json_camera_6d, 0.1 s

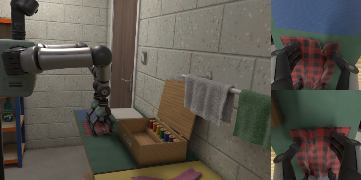R -194 233 1360, -7 98 20, -94 0 -34, 85, tips 0 -51 145, 23 49 147, 0 52 147, -23 50 147. L -247 198 1514, -7 98 19, 94 0 35, 85, tips 0 52 145, 23 -51 147, 0 -50 147, -23 -51 147. Base. Camera 527, 6 -98 -20
{"right": {"position": [-0.194, 0.233, 1.360], "rotation": [0.331, 0.210, -0.920, -0.941, 0.002, -0.339], "gripper": 0.085, "thumb": [0.000, -0.051, 0.145], "index": [0.023, 0.049, 0.147], "middle": [0.000, 0.052, 0.147], "ring": [-0.023, 0.050, 0.147]}, "left": {"position": [-0.247, 0.198, 1.514], "rotation": [-0.338, -0.207, 0.918, 0.938, 0.000, 0.345], "gripper": 0.085, "thumb": [0.000, 0.052, 0.145], "index": [0.023, -0.051, 0.147], "middle": [0.000, -0.050, 0.147], "ring": [-0.023, -0.051, 0.147]}, "base": [0.000, 0.000, 0.000]}

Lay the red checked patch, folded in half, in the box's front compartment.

{"right": {"position": [-0.193, 0.236, 1.361], "rotation": [0.332, 0.209, -0.920, -0.940, -0.004, -0.341], "gripper": 0.089, "thumb": [0.000, -0.057, 0.145], "index": [0.023, 0.055, 0.147], "middle": [0.000, 0.052, 0.147], "ring": [-0.023, 0.053, 0.147]}, "left": {"position": [-0.248, 0.202, 1.515], "rotation": [-0.338, -0.207, 0.918, 0.939, -0.002, 0.345], "gripper": 0.089, "thumb": [0.000, 0.056, 0.145], "index": [0.023, -0.053, 0.146], "middle": [0.000, -0.053, 0.147], "ring": [-0.023, -0.054, 0.147]}, "base": [0.000, 0.000, 0.000]}
